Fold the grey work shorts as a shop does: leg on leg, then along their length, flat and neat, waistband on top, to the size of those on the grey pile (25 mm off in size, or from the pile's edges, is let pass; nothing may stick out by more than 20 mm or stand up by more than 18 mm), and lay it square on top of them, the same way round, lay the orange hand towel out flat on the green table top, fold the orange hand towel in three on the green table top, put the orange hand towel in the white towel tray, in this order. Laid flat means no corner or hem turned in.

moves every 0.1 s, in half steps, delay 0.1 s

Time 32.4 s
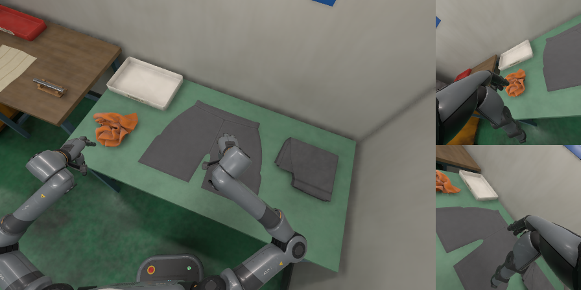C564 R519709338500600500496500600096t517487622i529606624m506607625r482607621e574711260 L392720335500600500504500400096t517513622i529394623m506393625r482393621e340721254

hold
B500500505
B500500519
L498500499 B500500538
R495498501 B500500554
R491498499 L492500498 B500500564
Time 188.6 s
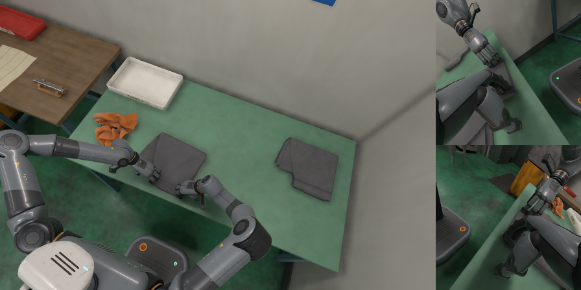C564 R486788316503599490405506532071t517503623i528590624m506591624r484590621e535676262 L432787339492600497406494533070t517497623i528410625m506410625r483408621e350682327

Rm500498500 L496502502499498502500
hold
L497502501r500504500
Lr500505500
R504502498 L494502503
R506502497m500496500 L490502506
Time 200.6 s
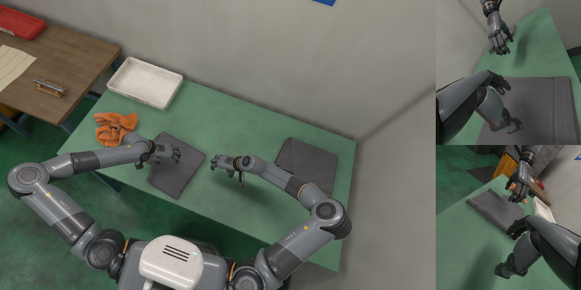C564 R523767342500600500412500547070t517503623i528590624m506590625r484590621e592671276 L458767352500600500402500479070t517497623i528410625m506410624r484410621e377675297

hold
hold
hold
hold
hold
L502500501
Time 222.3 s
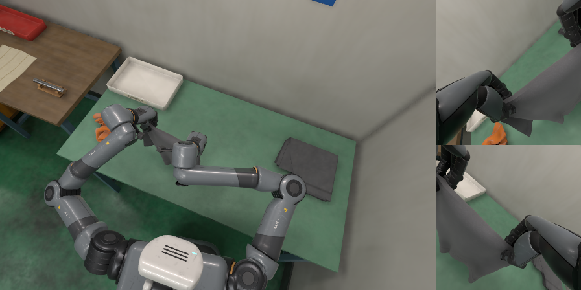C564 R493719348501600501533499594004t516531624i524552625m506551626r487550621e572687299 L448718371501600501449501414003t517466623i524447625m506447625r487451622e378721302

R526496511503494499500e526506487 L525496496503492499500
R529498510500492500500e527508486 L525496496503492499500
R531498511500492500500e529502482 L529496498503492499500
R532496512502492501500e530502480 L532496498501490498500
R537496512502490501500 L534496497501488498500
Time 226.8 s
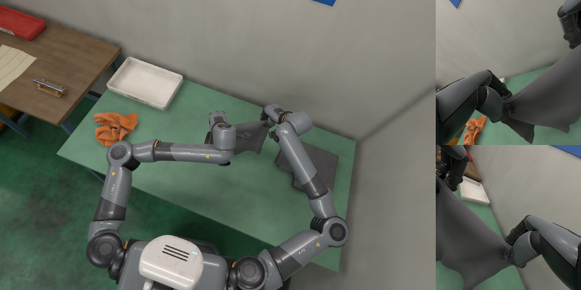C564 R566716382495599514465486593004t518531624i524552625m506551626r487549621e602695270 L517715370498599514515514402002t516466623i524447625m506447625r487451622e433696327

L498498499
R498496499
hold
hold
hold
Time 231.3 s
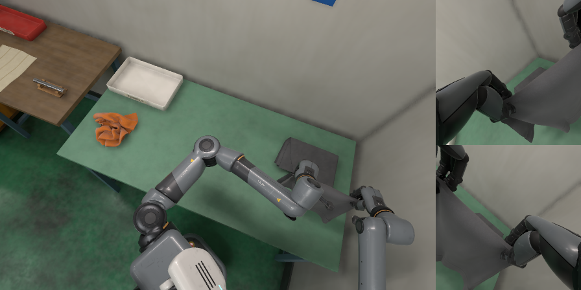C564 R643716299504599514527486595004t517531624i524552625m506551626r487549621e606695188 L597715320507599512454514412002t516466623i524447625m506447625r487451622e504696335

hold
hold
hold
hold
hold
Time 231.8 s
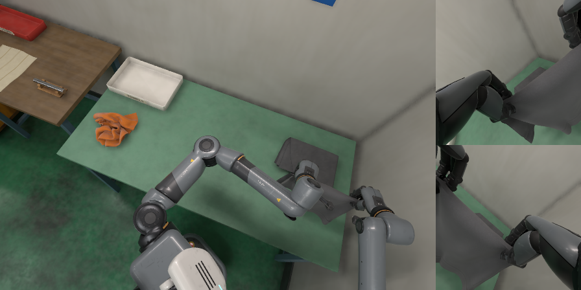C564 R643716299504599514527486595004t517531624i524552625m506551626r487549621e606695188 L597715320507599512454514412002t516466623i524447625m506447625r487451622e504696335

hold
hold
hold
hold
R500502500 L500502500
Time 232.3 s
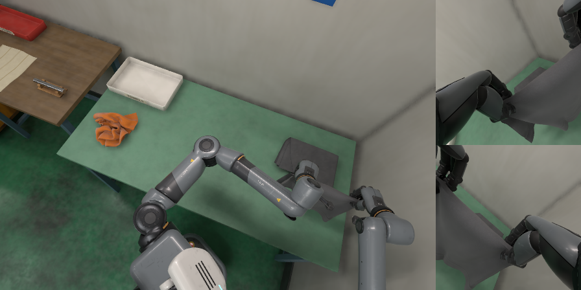C564 R643716299504599514527486595004t517531624i524552625m506551626r487549621e606695188 L597715320507599512454514412002t516466623i524447625m506447625r487451622e504696335

R501508503 L501508503
R502510504 L502512504
R502512504 L503512506
R504514505497500501500 L503512506499500502500
R503516506 L503514506
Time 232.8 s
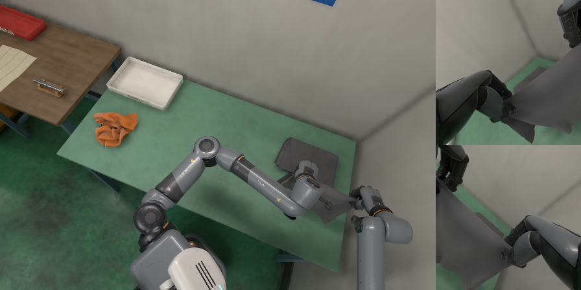C564 R644719300504599513527486595004t517531624i524552625m506551626r487549621e606697189 L598718321506599512454513412002t516466623i524447625m506447625r487451622e504697336

R504516509 L505516507497502501500
R504520509497502501500 L506518510
R506522510 L506520513
R506522513 L508524514
R509522517497500501500 L509524517497500501500
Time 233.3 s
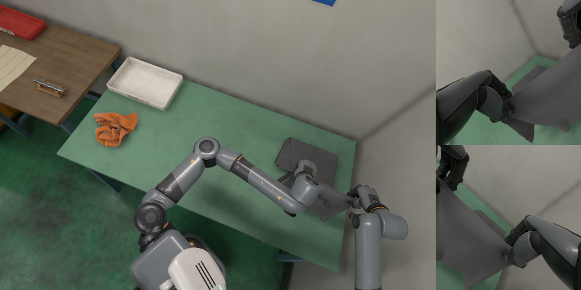C564 R646725303503599511528488595004t517531624i524552625m506551626r487549621e607699193 L600724324506599510453512413002t516466623i524447625m506447625r487451622e504700336

R510522519497502501500 L508524518
R508522521 L508522521499502502500
R510520522497500501500 L509522524499502502500
R511518525 L511520525497500501500
R510518527497500501500 L511520525497500501500
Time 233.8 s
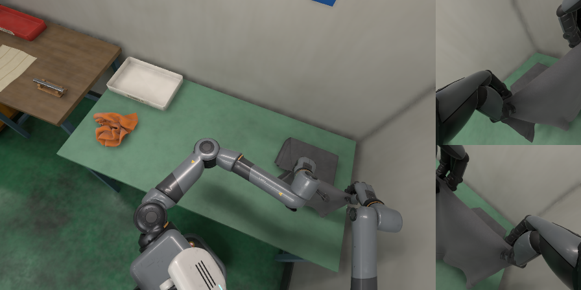C564 R649731309502600509528491595004t517531624i524552625m506551626r487549621e607701201 L603730330504600508452509413002t516466623i524447625m506447625r487451622e504703336

R510518527 L510518527497500501500
R510516527 L509516528
R510514527498500499500 L509514528
R508512526497500501500 L510512527497500501500e503496499
R506510525 L509510524
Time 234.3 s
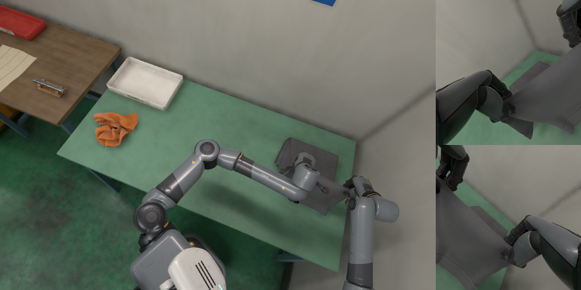C564 R652735316502600507528493596004t517531624i524552625m506551626r487549621e606703210 L605735336503600507452507412002t516466623i524447625m506447625r487451622e504704336

R506508525 L506506525
R507506520498502499500 L505506519
R506504517 L504504516500500500500
R503502515 L504504514
R504502514500500500500 L504502514497500501500
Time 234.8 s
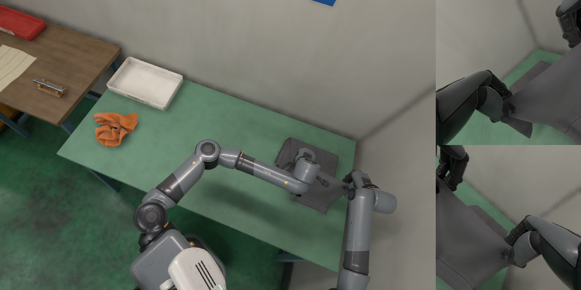C564 R654738321502600506529494596004t517531624i524552625m506551626r487549621e605703218 L608737342503600505452506412002t516466623i524447625m506447625r487451622e505704335

R504500509 L503502511
R502500508 L501500510
R500500507 L501500505
hold
hold
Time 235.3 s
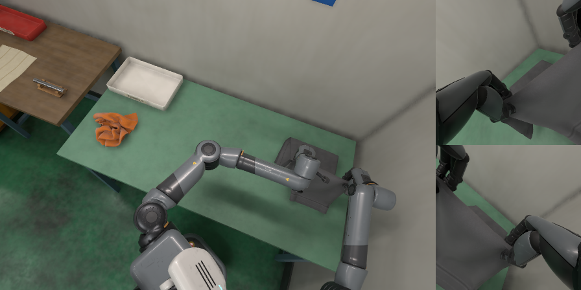C564 R655738324502600505529494596004t517531624i524552625m506551626r487549621e604703221 L608737344502600504452505412002t516466623i524447625m506447625r487451622e505704335

hold
hold
hold
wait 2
R498498499499500502500
hold
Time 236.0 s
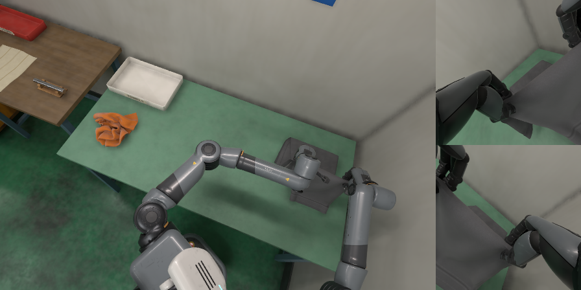C564 R655738324502600505529494596004t517531624i524552625m506551626r487549621e604703221 L608737344502600504452505412002t516466623i524447625m506447625r487451622e505704335

Re496522507
R500498500e493538512
R501500498e490544517
Re486544520
Re484540523
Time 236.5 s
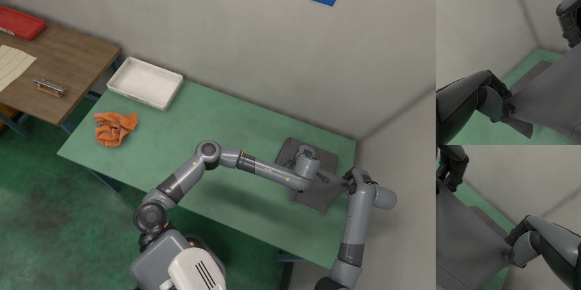C564 R654738324501600505529495596004t517531624i524552625m506551626r487549621e602712225 L608737344503600504452505412002t516466623i524447625m506447625r487451622e505704335

Re482536527
R500498500e481530528
Re477530531
Re476526533
L498498499
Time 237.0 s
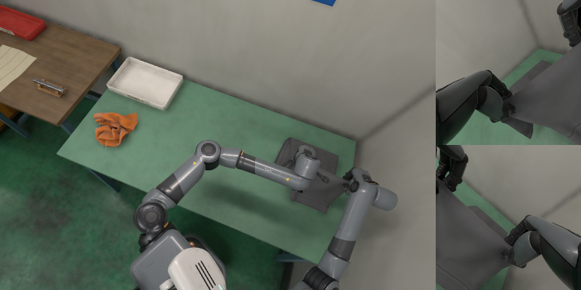C564 R654738324501600505529495596004t517531624i524552625m506551626r487549621e597721232 L608737344502600504452505412002t516466623i524447625m506447625r487451622e505704335

hold
hold
hold
R499498497 L499500497
R497498494 L496500495 B502500501
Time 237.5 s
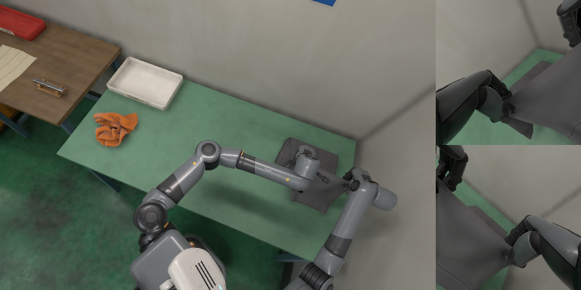C564 R654738324501600505529495596004t517531624i524552625m506551626r487549621e596721233 L608737344503600504452505412002t516466623i524447625m506447625r487451622e505704335

R494498490 L493498492 B505500503
R492500486 L493498489 B507500504
R491502483 L492500486500502500500 B509500506
R490500478500502500500e498526483 L489500480 B511500507
R487498474 L489498475 B512500508
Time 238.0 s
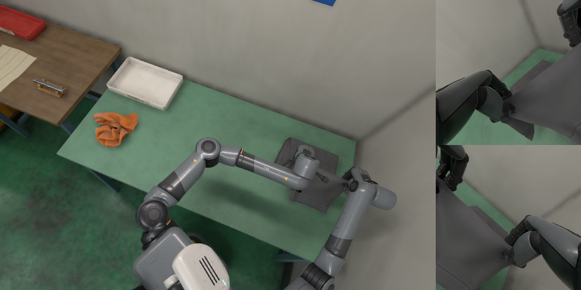C564 R653738325501600505528494596004t517531624i524552625m506551626r487549621e600726233 L607737345503600504453505412002t516466623i524447625m506447625r487451622e505705339

R486500469500502500500 L489498471500502500500 B513500508
R488498461 L489498468500504500500 B515500508
R489500459499502502500 L491498464 B516500508
R489500459499504502500 L491500464499504502500 B516500509
R488500461 L491500464e497498501 B515500509
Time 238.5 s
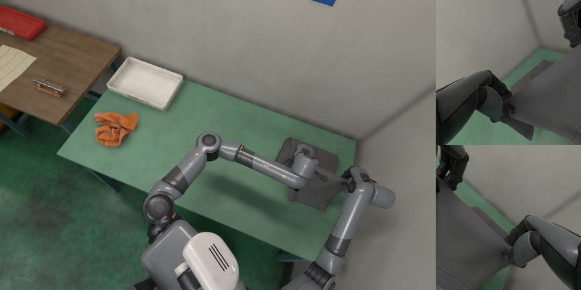C564 R653738326501600506527494596004t517531624i524552625m506551626r487549621e605734234 L607738346502600504453505412002t516466623i524447625m506447625r487451622e506706346

R488498461498502499500 L490498466500502500500e499494502 B515500509
R489496459498504499500 L491498464500504500500 B515500508
R492498463 L494498466 B514500508
R494500466499504502500 L497498470 B512500507
R496498467 L497498473500502500500 B510500506
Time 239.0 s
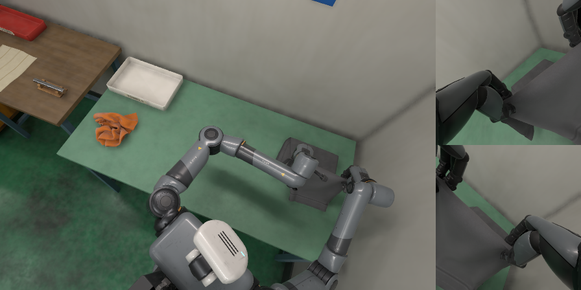C564 R653738326502600505527495596004t517531624i524552625m506551626r487549621e611739235 L607738346502600504454505411002t516466623i524447625m506447625r487451622e508706352

R497498470500502500500 L498498476500504500500 B508500504
R497498477500502500500 L499498481 B506500503
R500498484 L501498487500502500500 B504500502
R502498489 L503498490500502500500
R502498492500502500500
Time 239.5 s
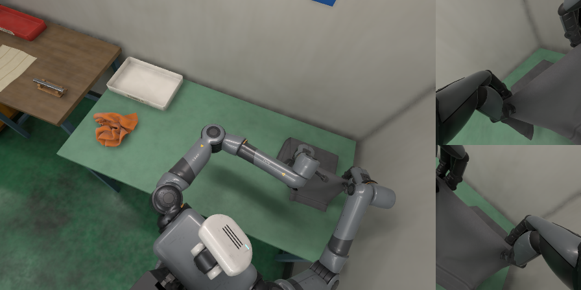C564 R654738325502600505527495596004t517531624i524552625m506551626r487549621e613741235 L608737345503600504453505412002t516466623i524447625m506447625r487451622e509706354

R501498494 L503498495500502500500
hold
hold
R501498498
R500498500 L497500501
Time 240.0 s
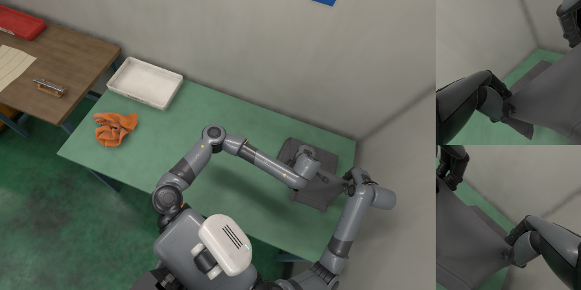C564 R654738324502600505528495596004t517531624i524552625m506551626r487549621e613742234 L608737344503600504452505412002t516466623i524447625m506447625r487451622e510706353

hold
hold
hold
hold
hold
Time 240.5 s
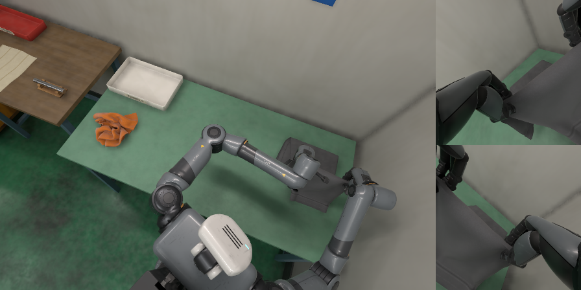C564 R654738324502600505528495596004t517531624i524552625m506551626r487549621e613741234 L608737344503600504452505412002t516466623i524447625m506447625r487451622e510706353

hold
hold
hold
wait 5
R501500503 L501500503
R503502506 L503504506
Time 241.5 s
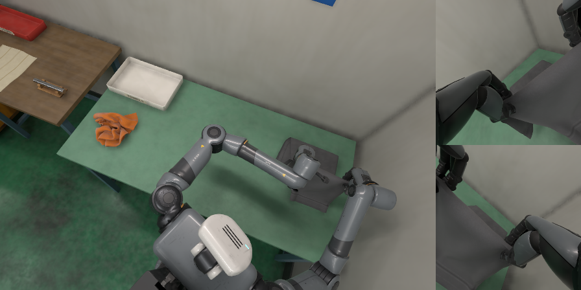C564 R654738324502600505528495596004t517531624i524552625m506551626r487549621e613741234 L608737344503600504452505412002t516466623i524447625m506447625r487451622e510706353

R504504509 L504506509
R503506511497500501500 L503506511497500501500
R505508512 L505506512
R505508515 L505508515
R508510518497500501500 L508510518499500502500
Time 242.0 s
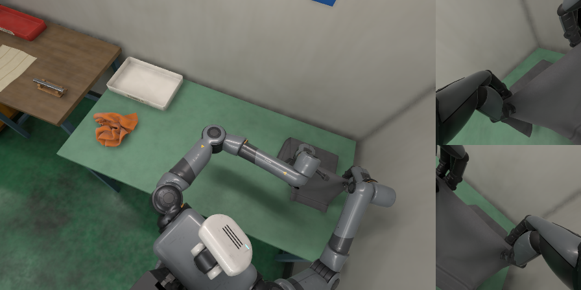C564 R655740327501600504528496596004t517531624i524552625m506551626r487549621e613740237 L609739347502600503452504412002t516466623i524447625m506447625r487451622e510707353

R508512521 L508512521
R509514524 L510514522497500501500
R511514525497500501500 L511516525
R511516525 L510518527497500501500
R512518528497502501500 L511520529496500502500
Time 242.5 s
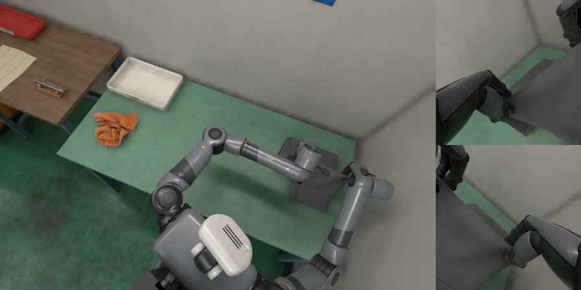C564 R658744333500600501528499596004t517531624i524552625m506551626r487549621e613737242 L612743353501600501452502412002t516466623i524447625m506447625r487451622e511708352

R511520529497502501500 L511520529
R509520528497500501500 L512518528
R508520526 L508518526498500499500
R509518524498500499500 L509518524497500501500
R507516523498500499500 L508516521
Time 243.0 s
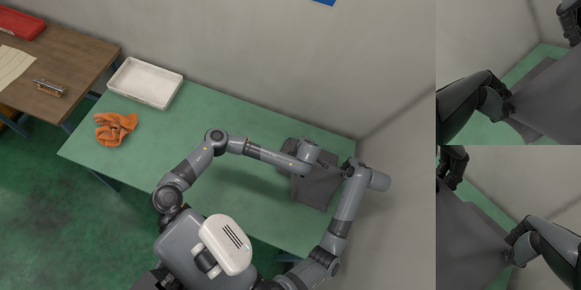C564 R662750341499600498529502596004t517531624i524552625m506551626r487549621e612734249 L616749361499600498452498412002t516466623i524447625m506447625r487451622e513710351

R507514520 L507514520
R506514517 L506514517498502499500
R505512515497500501500 L505512515
R505508512 L503508511
R503506511 L503508511499500502500
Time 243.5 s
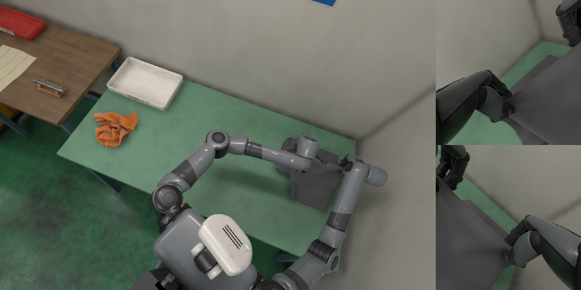C564 R663754345499600497528503596004t517531624i524552625m506551626r487549621e611730254 L617753365499600497452497412002t516466623i524447625m506447625r487451622e514711350

R502506508 L502506508
R500506507 L502504508
R500502504
hold
hold
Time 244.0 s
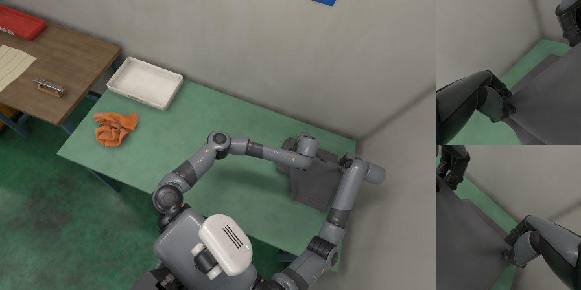C564 R664755347499600497528503596004t517531624i524552625m506551626r487549621e610730255 L618754367498600497452496412002t516466623i524447625m506447625r487451622e515711349

hold
R499500497 L499500497
R497500494 L496500495 B502500501
R494498490 L493498492e497494505 B504500502
R494498487 L493498489 B507500504
